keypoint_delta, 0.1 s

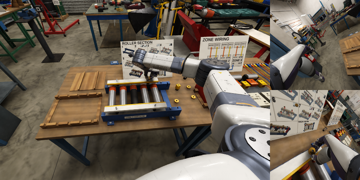R 97 515 606, 0 100 0, 78 0 63, 17, tips 12 30 124, 23 65 125, 7 59 123, -10 43 56, -22 42 51. L -530 163 88, -19 91 38, 41 42 -81, 96, tips 15 12 123, 21 -106 124, 4 -106 125, -13 -107 122, -28 -104 102. Base. Camera 649, 0 72 69, 100 0 0

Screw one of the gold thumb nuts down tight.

R496498504513500512487500488t517540478i497476490m499488494r500500500l500500500 L498501502501500500501501500 B500500500
